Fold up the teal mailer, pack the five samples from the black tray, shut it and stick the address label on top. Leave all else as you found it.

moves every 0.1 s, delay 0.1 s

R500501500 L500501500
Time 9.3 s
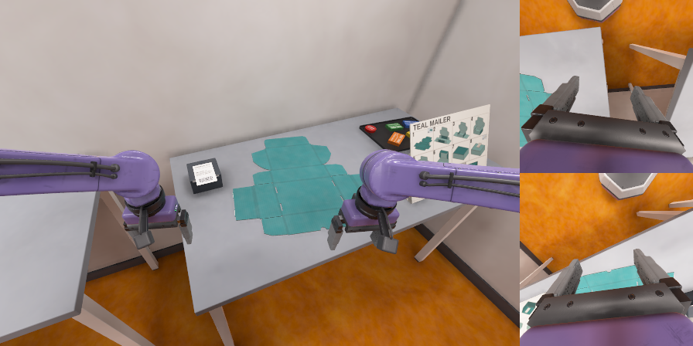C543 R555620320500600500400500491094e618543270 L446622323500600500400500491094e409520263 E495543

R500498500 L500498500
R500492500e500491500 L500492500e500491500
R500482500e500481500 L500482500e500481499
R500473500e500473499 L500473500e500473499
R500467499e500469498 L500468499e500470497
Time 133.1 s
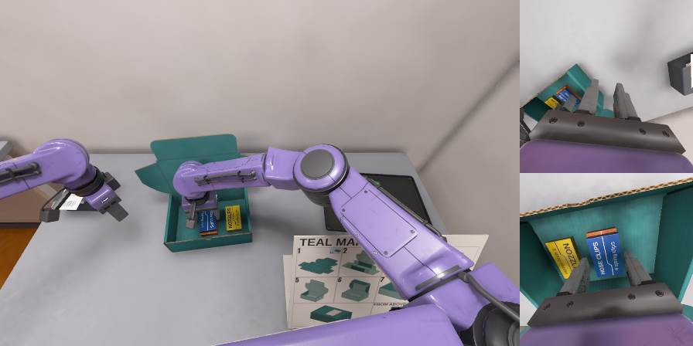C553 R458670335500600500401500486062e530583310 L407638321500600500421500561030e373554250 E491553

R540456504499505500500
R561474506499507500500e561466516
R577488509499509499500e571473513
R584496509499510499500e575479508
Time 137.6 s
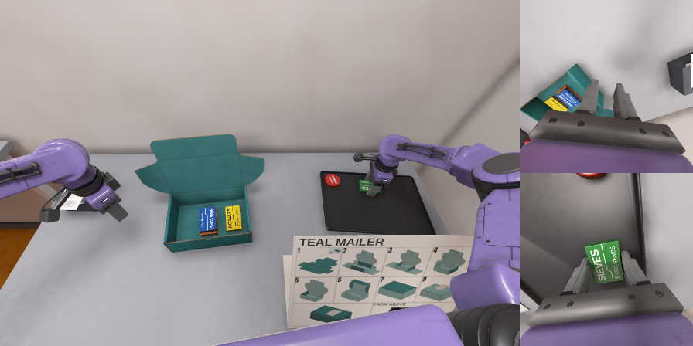C553 R605683370500600500516500599049e606578303 L407638321500600500421500561030e373553250 E491553

R500492500500500500490e505495496
R500477500500500500490e511486491
R499458500500499500500e517476487
R497442499500498500500e519468482
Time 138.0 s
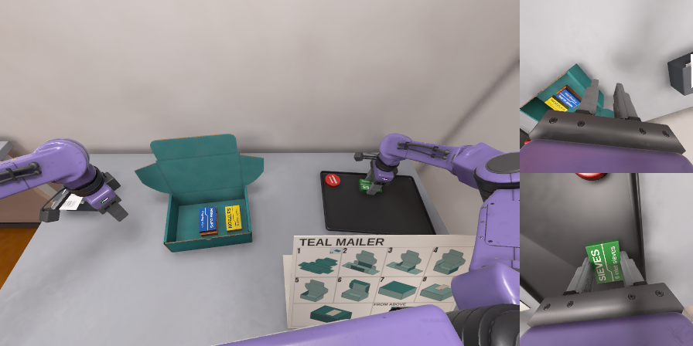C553 R605680370500600500517500599048e607577302 L407638321500600500421500561030e373553250 E491553

R486441495500493500500e518468482
R468452489499484500500e514474484
R449469483499474500500
R434484479499466500500
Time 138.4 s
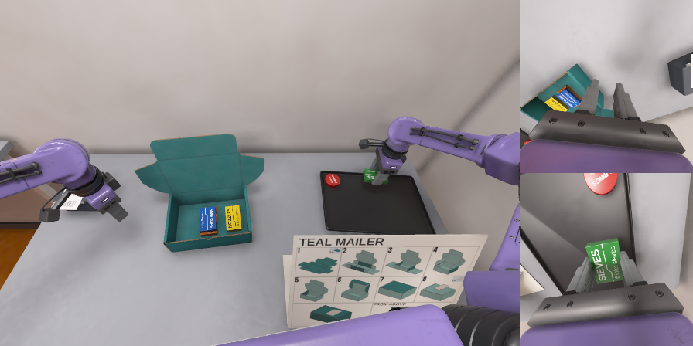C553 R602663369500600501510499599048e613567296 L407638321500600500421500561030e373553250 E491553

R425492476499462500500
R420496475499460500500e490493509
R419497474499460500500
R419498474500459501500
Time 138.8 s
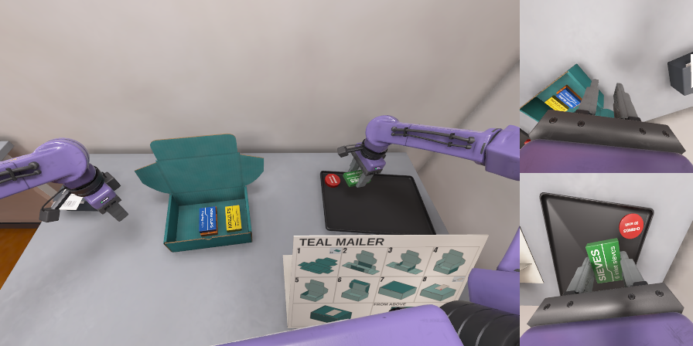C553 R580658362501600500472500596048e612563296 L407638321500600500421500561030e373553250 E491553

R420498474500459501500
R420498474500459501500e473496521
R420497474499460500500e468497523
R421497473499460500500e463499524
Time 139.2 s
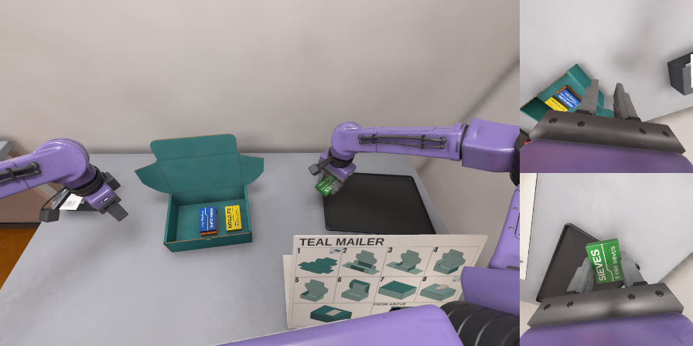C553 R554657354500600500432500574048e605561302 L407638321500600500421500561030e373553250 E491553

R420497474500460501500e459499524
R420499475500461501500e453500524
R420499477500464501500e448502523
R419501480500467500500e441506522
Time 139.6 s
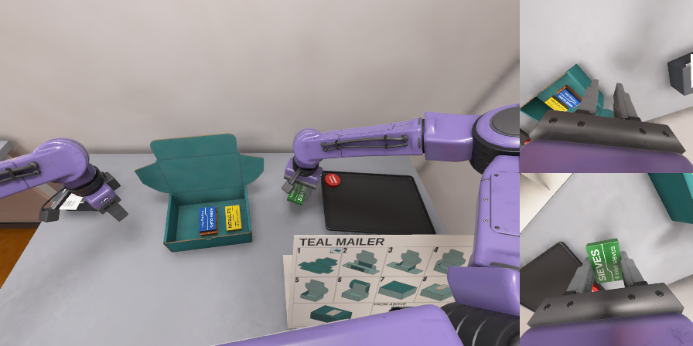C553 R528656346500600500407500537048e592561310 L407638321500600500421500561030e373553250 E491553

R419503484500472501500e437510519
R418505487500476501500e434513515
R417506489500480501500e432515510
R417507491500482501500e429519505
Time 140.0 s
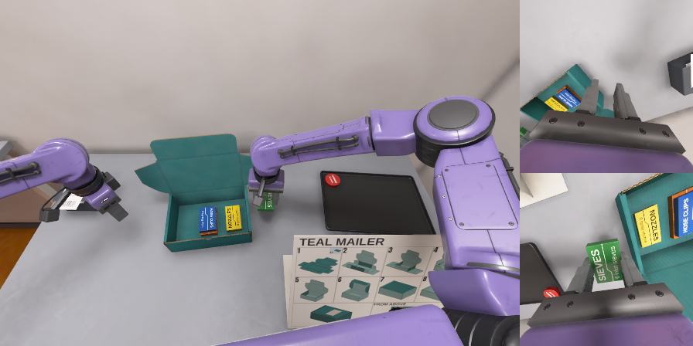C553 R503656340501600500400501504048e573563317 L407638321500600500421500561030e373553250 E491553

R430506493500486501500e441516500
R455505496e463510498
R479502499501497501500e482506499
Re495502500
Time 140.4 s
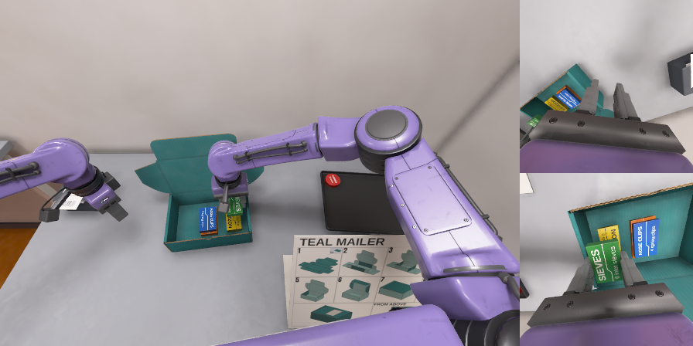C553 R479658338501600499401501486048e553568318 L407638321500600500421500561030e374553250 E491553

hold
hold
R501501500
hold
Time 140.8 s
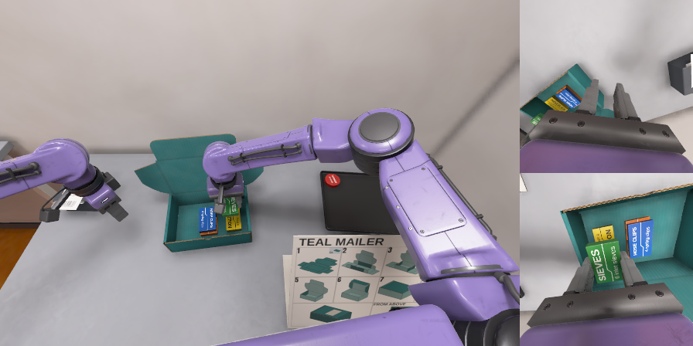C553 R477658338500600500401500486048e551569318 L406638321500600500421500561030e373553250 E491553

R501511500
R501528500
R500544500
R499549500e490530498
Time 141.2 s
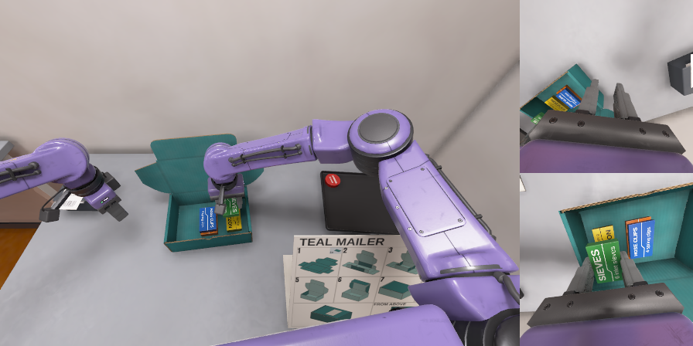C553 R478661338500600500401500486048e551570318 L407638321500600500421500561030e373553250 E491553

R499545500
R500537500
R501526500
R501516499
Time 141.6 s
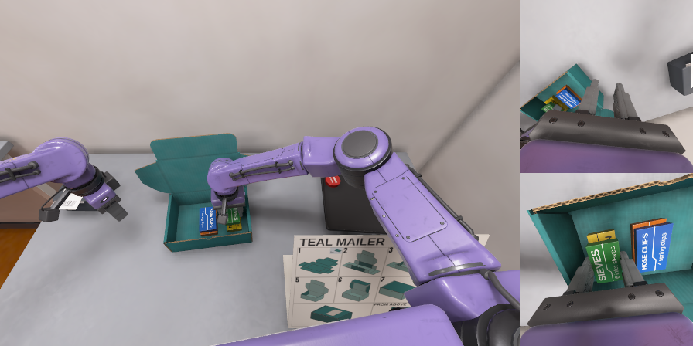C553 R478675338500600500401500486048e548579317 L407638321500600500421500561030e373553250 E491553

hold
R500503500
hold
hold
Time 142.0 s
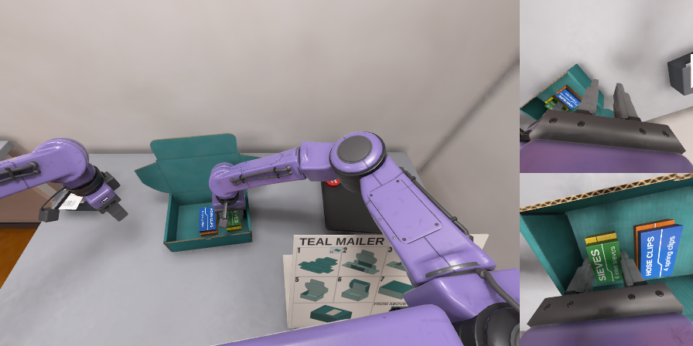C553 R478678338500600500401500486048e547581317 L407638321500600500421500561030e373553250 E491553

R500503500500500500510
R500503500500500500509
R500499500
R500484500
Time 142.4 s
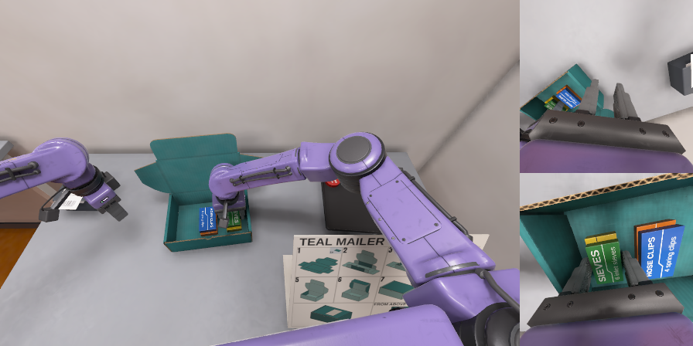C553 R478679338500600500401500486057e547581316 L407638321500600500421500561030e373553250 E491553

R501467500e511478503
R503449500e516469505
R509440500
R526448502499501500500
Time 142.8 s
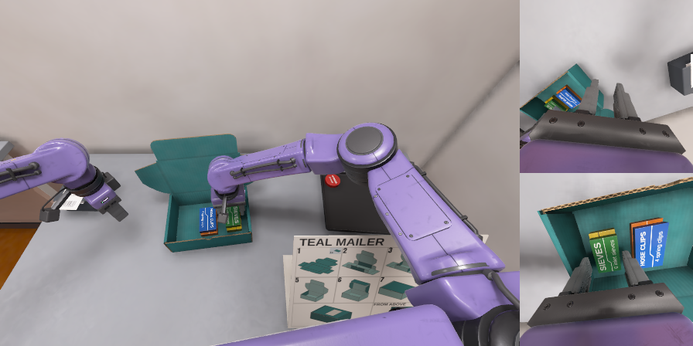C553 R478668338500600501401500486057e549576317 L407638321500600500421500561030e373553250 E491553

R545463504499502500500e547468501
R564481506499504500500e558479499
R575492509499504499500e567486494
R579498513499505499500e567492490
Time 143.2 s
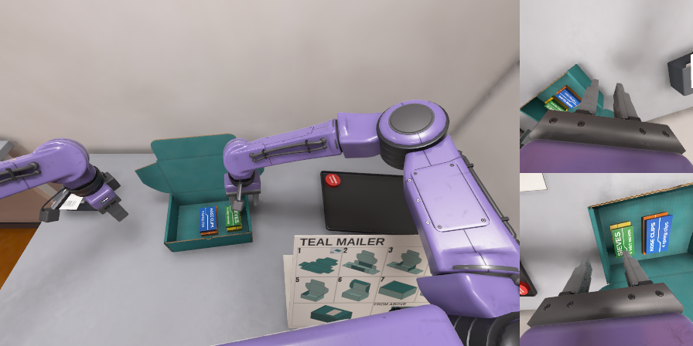C553 R492656339499600500401499488057e562565318 L407638321500600500421500561030e374553250 E491553

R579502518499505499500e565498486
R577505524500506499500
R575507530500506499500
R573509536500506500500e543505483
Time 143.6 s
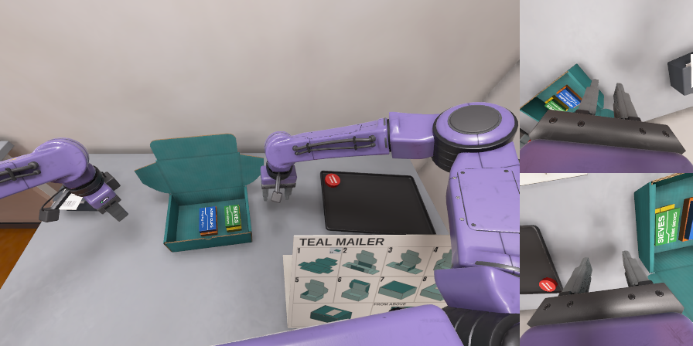C553 R517656345500600500400500494057e583564314 L407638321500600500421500561030e373553250 E491553

R572510541500506500500e537510484
R571511543500507500500e530512486
R571511543500507499500e524514488
R570510543500507499500
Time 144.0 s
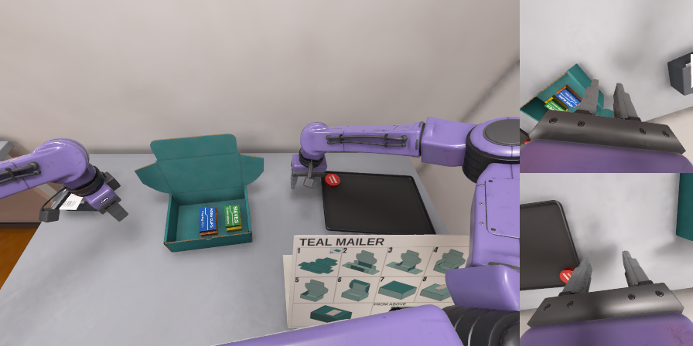C553 R539659358499600500400499501057e596566309 L407638321500600500421500561030e373553250 E491553

R570510543500507499500
R569510543500507500500
R567510542500507500500e502514500
R548507530e499511500
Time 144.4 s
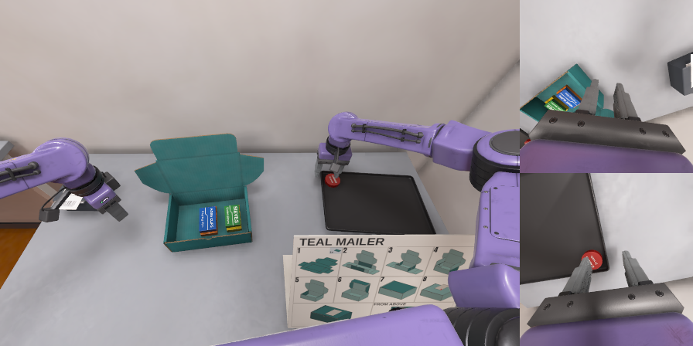C553 R562662372500600499400500509057e600570307 L407638321500600500421500561030e373553250 E491553

R527504517e499507501
Re500502499
R501501501501500499500
hold
